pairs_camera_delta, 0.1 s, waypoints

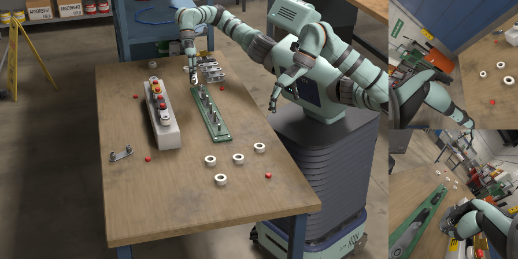R -8 -234 1862, 3 87 49, 5 49 -87, 9, tips 13 28 104, 21 52 107, 5 48 105. L 258 -77 1358, 4 85 53, 80 -35 49, 81, tips 13 10 103, 18 -89 104, 3 -90 105. Base. Camera 936, -4 -85 -53

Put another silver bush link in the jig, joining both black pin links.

R: position x=+52 y=+63 z=-31 rotation rx=-1.4 ry=-5.5 rz=-4.3 grip=-9 thumb thumb_x=+2 thumb_y=+14 thumb_z=-5 index index_x=-3 index_y=-14 index_z=-5 middle middle_x=+0 middle_y=-4 middle_z=-2 | L: position x=+0 y=+0 z=+0 rotation rx=+0.0 ry=+0.0 rz=+0.1 | base forward=+0 left=+0 turn_left=+0.0
